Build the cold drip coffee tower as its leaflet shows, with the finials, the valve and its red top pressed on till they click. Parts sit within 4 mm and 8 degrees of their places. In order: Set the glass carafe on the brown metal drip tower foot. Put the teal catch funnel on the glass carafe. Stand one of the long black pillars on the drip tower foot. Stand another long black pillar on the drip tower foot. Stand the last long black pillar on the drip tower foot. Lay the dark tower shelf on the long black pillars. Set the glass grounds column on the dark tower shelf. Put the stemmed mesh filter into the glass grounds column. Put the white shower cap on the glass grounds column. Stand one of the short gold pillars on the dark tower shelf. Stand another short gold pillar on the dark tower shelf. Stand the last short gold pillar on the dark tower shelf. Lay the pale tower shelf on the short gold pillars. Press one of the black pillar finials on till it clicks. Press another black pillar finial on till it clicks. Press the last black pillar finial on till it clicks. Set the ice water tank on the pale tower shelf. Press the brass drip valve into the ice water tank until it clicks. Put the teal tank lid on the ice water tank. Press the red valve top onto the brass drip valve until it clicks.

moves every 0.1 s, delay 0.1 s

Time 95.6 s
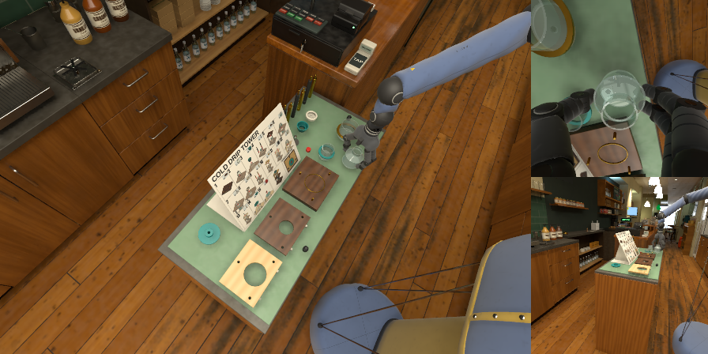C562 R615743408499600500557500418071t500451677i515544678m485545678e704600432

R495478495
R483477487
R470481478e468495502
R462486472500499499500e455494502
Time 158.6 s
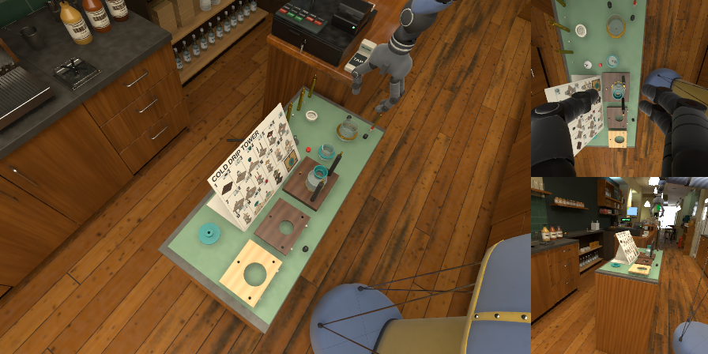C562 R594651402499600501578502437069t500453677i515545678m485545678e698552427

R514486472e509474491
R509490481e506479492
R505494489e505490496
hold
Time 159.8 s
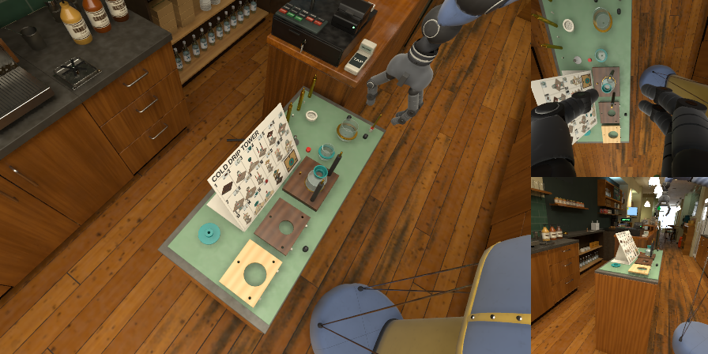C562 R600649390500600500577500436069t500453677i515545678m485545678e701544423

R501524498e502527502
R500520497e503524501
R500519497e503524501
R501520498e503525501
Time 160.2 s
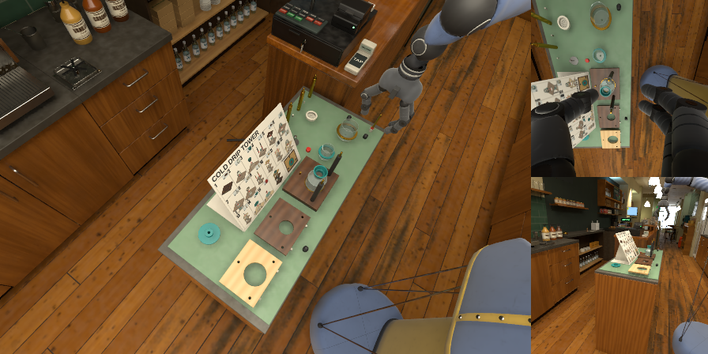C562 R600661390500600500577500436069t500453677i515545678m485545678e700554423

R501520499e503525501
R500519498e503525501
R500518498e503524501
R500515498e504522500
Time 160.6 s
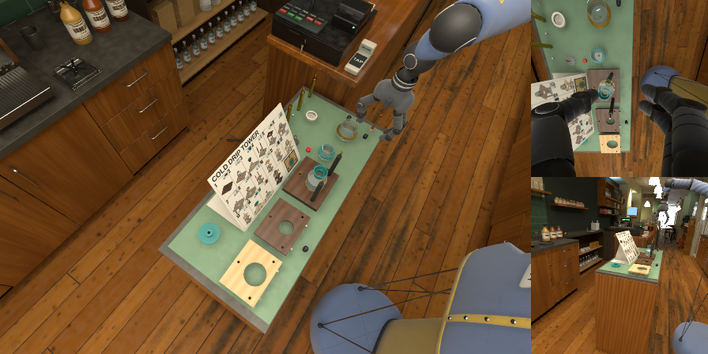C562 R600670390500600500577500436069t500453677i515545678m485545678e700564423

R500509498e504516500
hold
hold
hold
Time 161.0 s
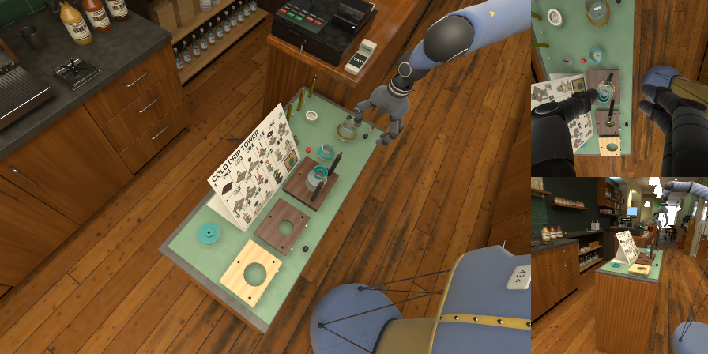C562 R600675390500600500577500436069t500453677i515545678m485545678e701569423

hold
hold
B500501500
B501504499
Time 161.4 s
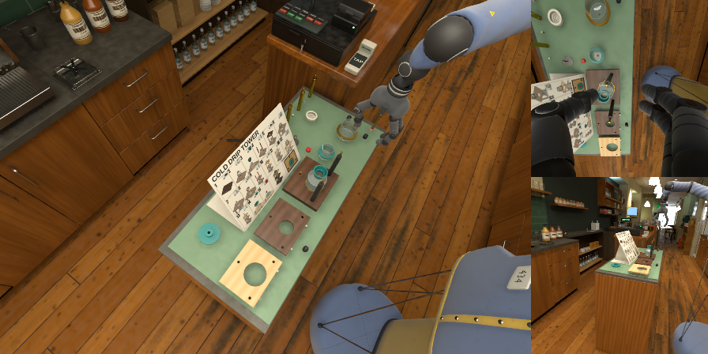C562 R600675390500600500577500436069t500453677i515545678m485545678e701569423

B502510498
B502516498
B503521497
B504526496
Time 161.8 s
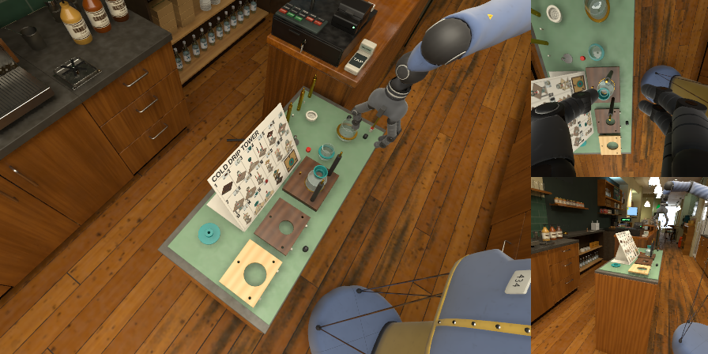C562 R598675386500600500576500435069t500453677i515545678m485545678e698569419

B505532495
B506537494
B506542493
B507546492
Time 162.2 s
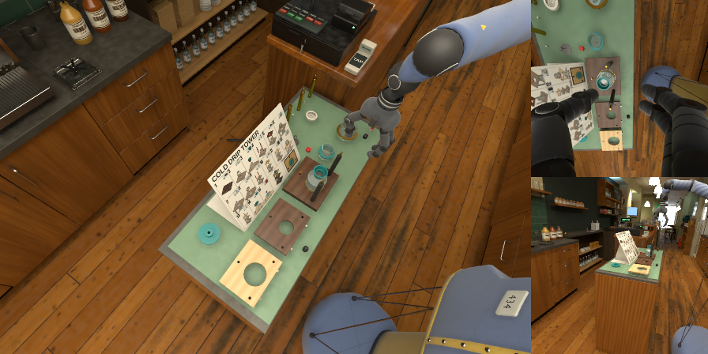C562 R590675377500600500575500434069t500453677i515545678m485545678e691569409

B508551492
B509555492
B509558491
B510561490
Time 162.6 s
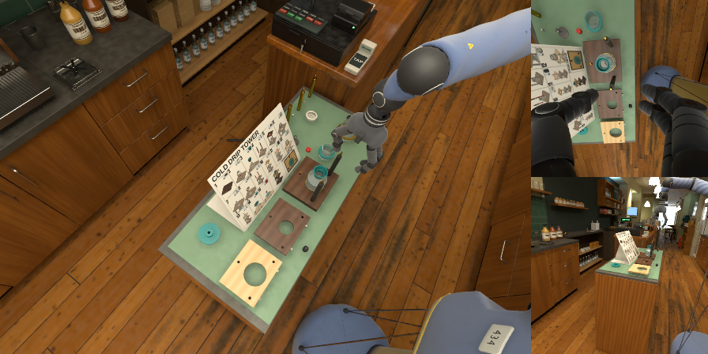C562 R577675361500600500573500432069t500453677i515545678m485545678e680569392

B510563490
B510566489
B511568489
B511570489
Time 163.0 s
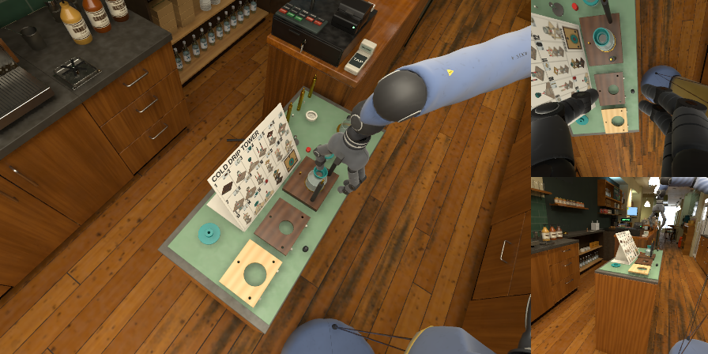C562 R561675344500600500571500430069t500453677i515545678m485545678e665569371

B511571489
B511571489
B512571488
B512571488
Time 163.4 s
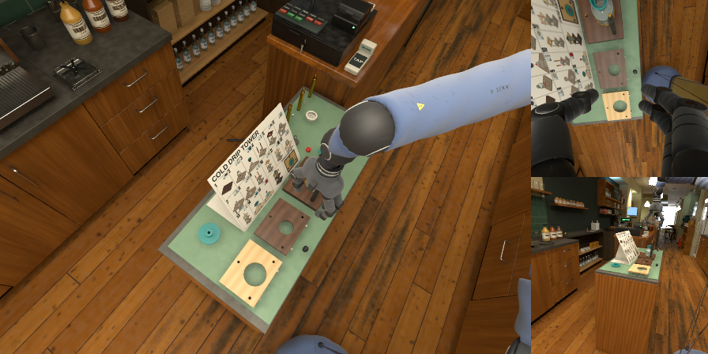C562 R542675324500600500569500427069t500453677i515545678m485545678e648569348

B511569489
B511569489
B511567489
B510564490
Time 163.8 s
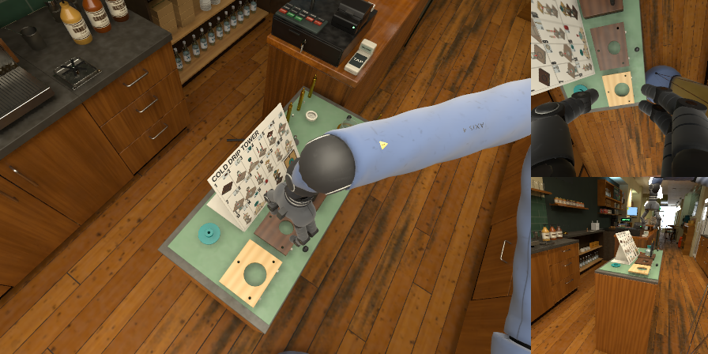C562 R524675307500600500566500425069t500453677i515545678m485545678e630569326

B509562490
B509557491
B509554492
B508551492
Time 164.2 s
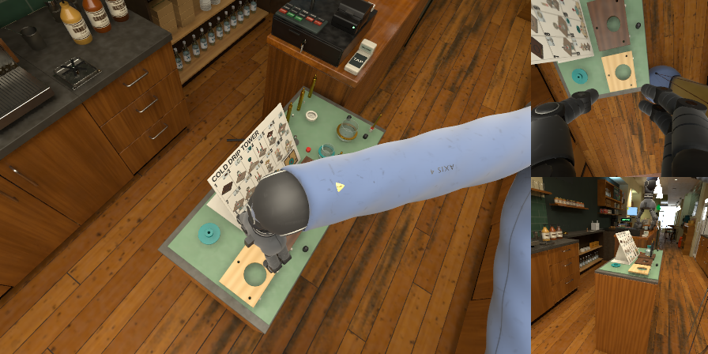C562 R507675291500600500564500423069t500453677i515545678m485545678e614569308

B507547492
B507542493
B506538494
B505532495
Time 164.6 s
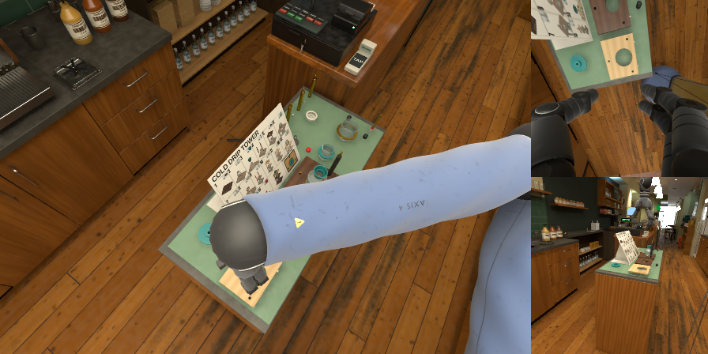C562 R494675280500600500562500421069t500453677i515545678m485545678e601569293

B504527496
B503522496
B503516497
B502511498
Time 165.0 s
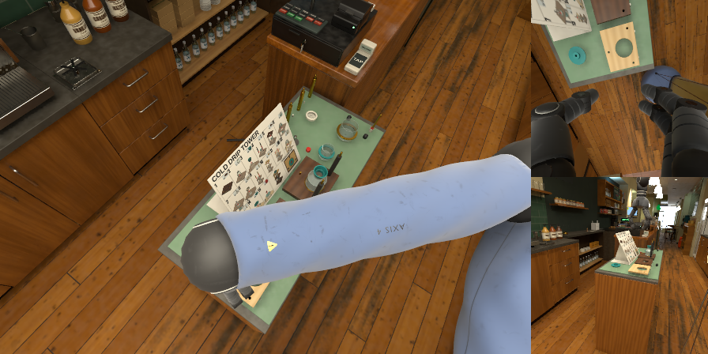C562 R487675274500600500561500421069t500453677i515545678m485545678e593570285

hold
B501501500
B503502499
B506503498
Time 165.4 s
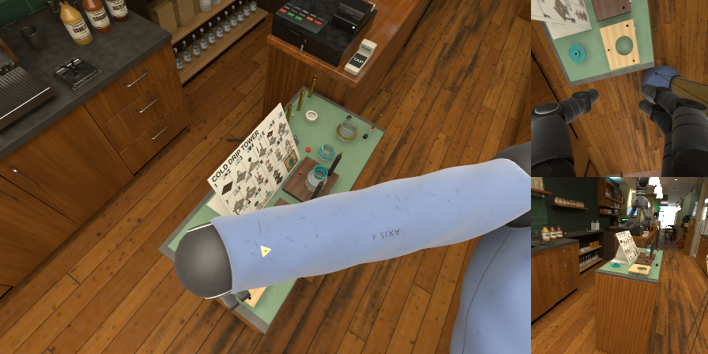C562 R486675274500600500561500421069t500453677i515545678m485545678e591570284

B509504497
B512506496
B514507496
B517509495
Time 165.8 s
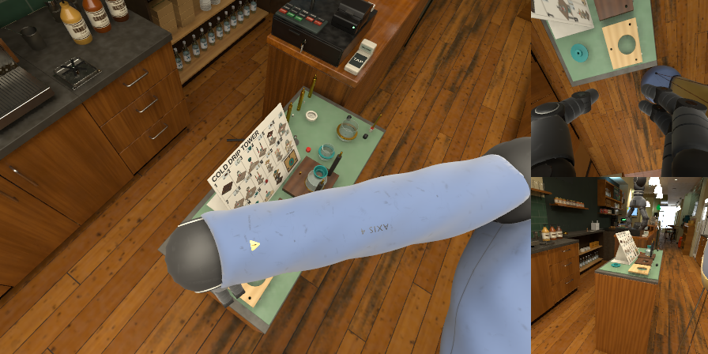C562 R482675275500600500560500420069t500453677i515545678m485545678e587569284

B520511494
B522511493
B525513493
B528515492
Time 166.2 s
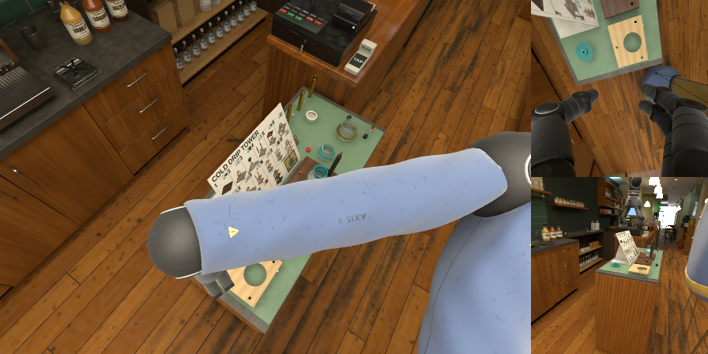C562 R476675280500600500558500419069t500453677i515545678m485545678e582569287

B530515491
B533517490
B534518489
B537519489
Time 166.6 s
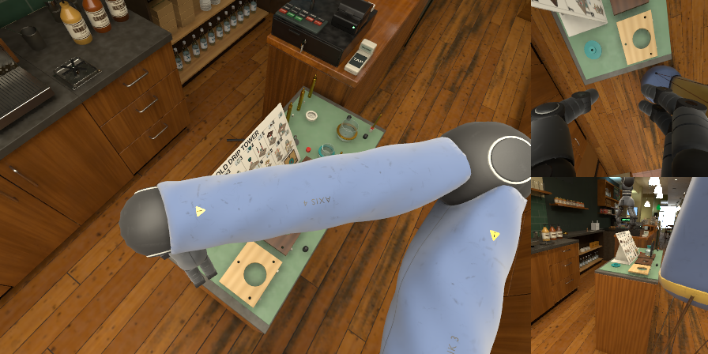C562 R466675286500600500556500417069t500453677i515545678m485545678e573569290

R500498498 B539520489
B541521487
B543522487
B545523487
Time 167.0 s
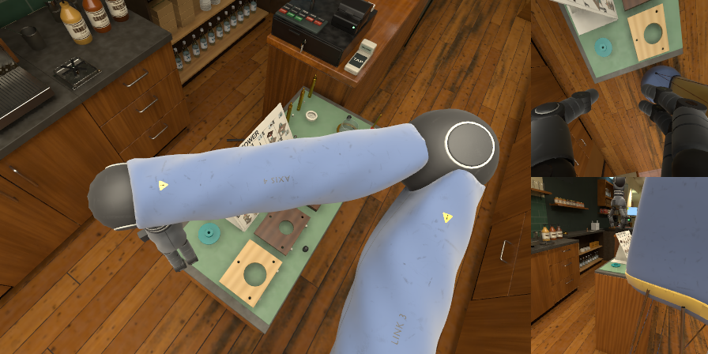C562 R455675295500600500553500415069t500453677i515545678m485545678e562569295

B546524486
B549525485
B549525485
B550526485
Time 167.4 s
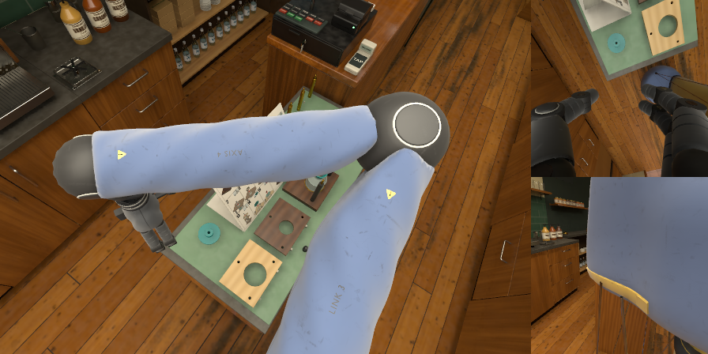C562 R441675306500600500549500413069t500453677i515545678m485545678e548569301

B552527485
B553527484
B554528484
B555528484
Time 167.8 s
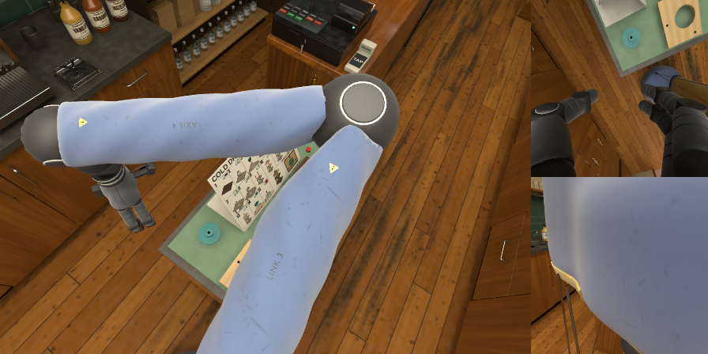C562 R426675319500600500545500411069t500453677i515545678m485545678e533569308

B556528483
B556529483
B555529483
B557529483
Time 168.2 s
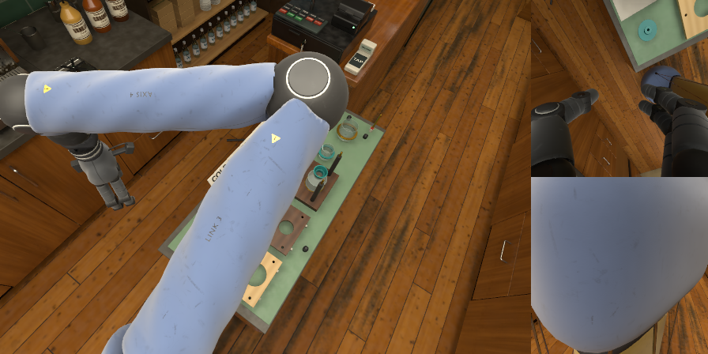C562 R411675334500600500540500408069t500453677i515545678m485545678e518569317

B557529483
B557529483
B556529483
B556528483
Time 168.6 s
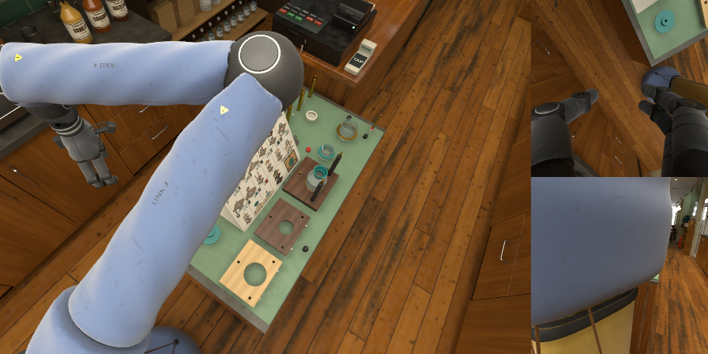C562 R397675349500600500535500406069t500453677i515545678m485545678e502569327

B556528483
B554528484
B554528484
B555528483
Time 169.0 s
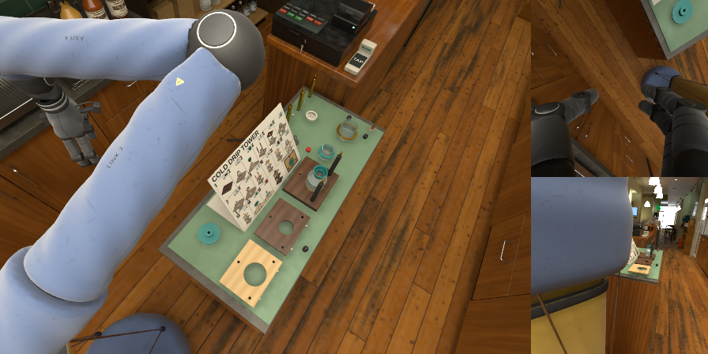C562 R384675365500600500530500405069t500453677i515545678m485545678e488569338

B553527484
B552527485
B550526485
B548524485
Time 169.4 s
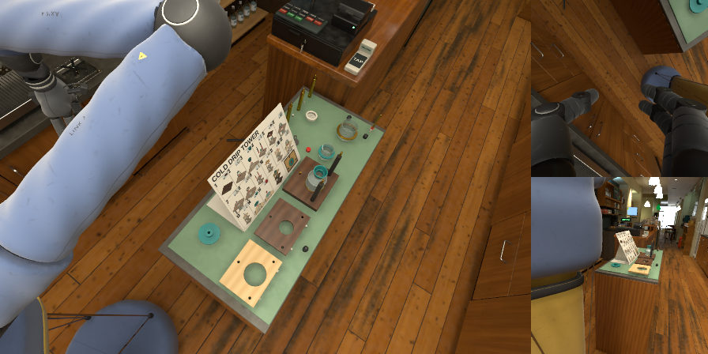C562 R372675381500600500525500403069t500453677i515545678m485545678e474569349

B547524486
B546524486
B544523486
B543522487
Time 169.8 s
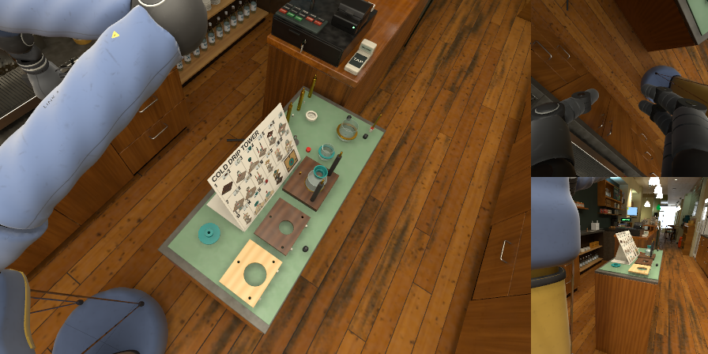C562 R363675395500600500521500402069t500453677i515545678m485545678e463569359

B540520488
B538520489
B535519490
B534517489
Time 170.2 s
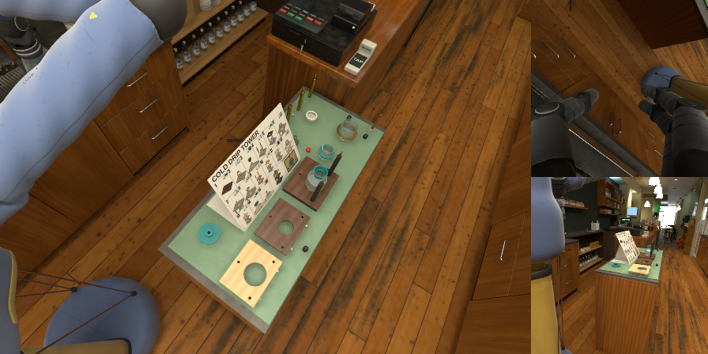C562 R355675408500600500518500402069t500453677i515545678m485545678e454569368

B531515490
B529515492
B527514492
B524513493
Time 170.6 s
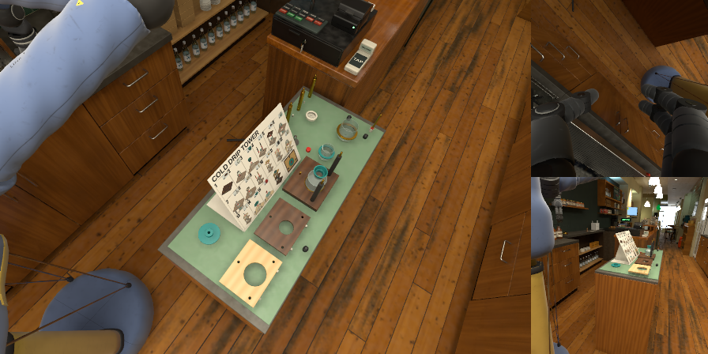C562 R349675418500600500515500401069t500453677i515545678m485545678e447569375

B521512494
B519510494
B516508495
B514507496
